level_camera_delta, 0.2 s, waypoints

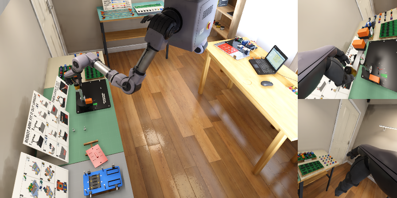R -16 700 1578, -51 86 2, -62 -38 69, 96, tips 15 -12 123, 26 105 124, 5 106 125, -16 106 122, -40 102 103. L -470 840 1043, 1 100 -1, 88 -1 -47, 37, tips 15 -24 124, 23 -74 125, 5 -77 126, -13 -71 122, -33 -72 110. Base. Camera 1947, 0 69 73, 100 0 0

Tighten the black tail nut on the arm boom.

R500500500 L500500500500498500501t500501500i500501501m500503500r500499500l499500500 B500500500
